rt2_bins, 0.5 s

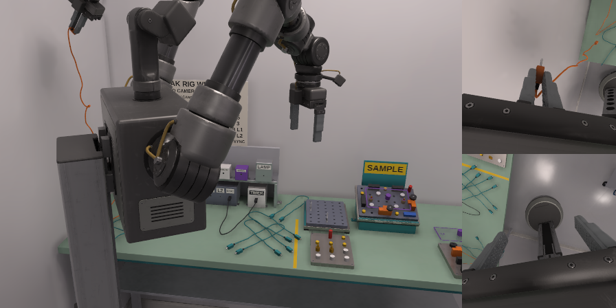R 456 -28 559, 0 0 -100, 0 -100 0, 110. L -74 587 801, -43 44 -79, 60 -52 -61, 12. Base. Camera -119 -993 883, 33 88 -33, 94 -35 0

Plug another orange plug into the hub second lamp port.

0 128 128 128 128 128 128 0 128 128 128 128 128 128 255 128 128 128
